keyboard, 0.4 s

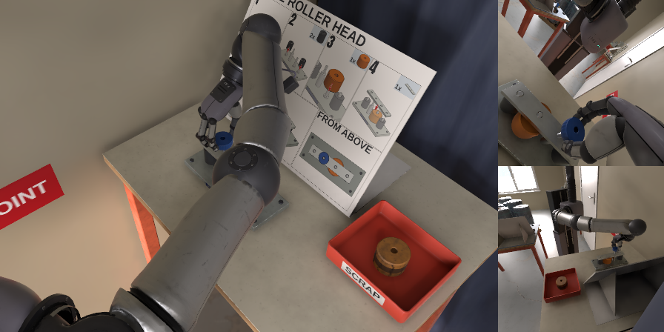R -50 640 639, -1 100 0, -78 -1 -63, 31, tips 12 17 104, 21 60 106, 6 60 105, -8 36 47. Base. Camera 747, 0 75 67, 100 0 0

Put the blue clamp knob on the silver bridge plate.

> d1 f3 x15
